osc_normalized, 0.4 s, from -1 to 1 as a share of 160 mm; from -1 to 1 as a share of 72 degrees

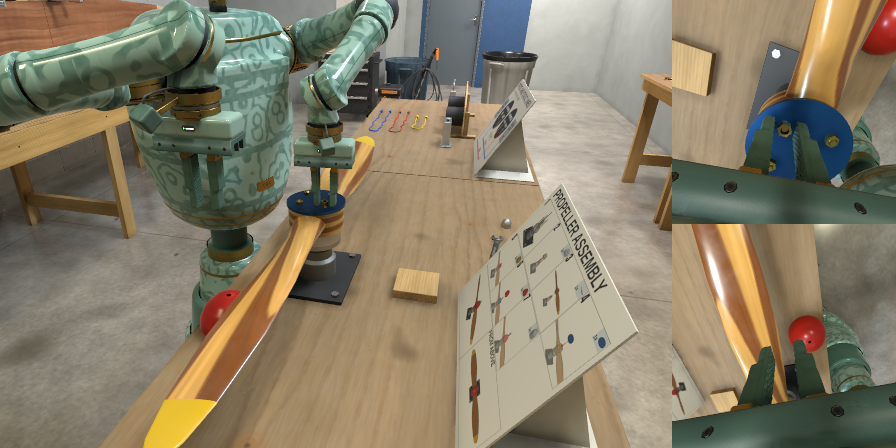R 389 -379 1167, 0 0 -100, -93 -36 0, 21. L 378 -79 1058, 0 0 -100, -90 -43 0, 21. Base. Camera 885 -787 1433, -50 74 -44, 83 56 0

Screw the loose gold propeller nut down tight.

[0.000, 0.000, 0.000, 0.000, 0.000, 0.000, 0.62, -0.002, -0.005, -0.001, -0.001, 0.001, 0.644, 0.62, 0.000, 0.000, 0.000]
